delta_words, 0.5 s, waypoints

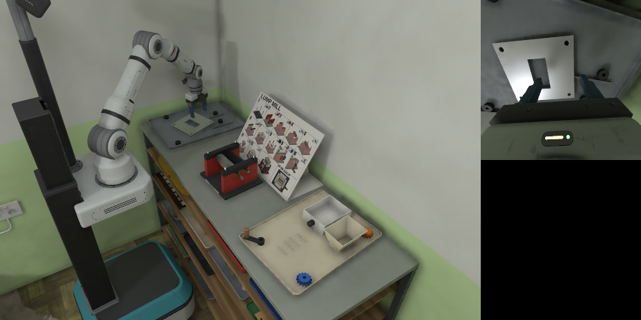R -217 957 1702, 3 100 4, 67 -5 75, 76. Base. Camera 1018, 0 60 80, 100 0 0

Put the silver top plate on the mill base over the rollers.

R right 2 down 37 away 2 tipaway 0 B500500500
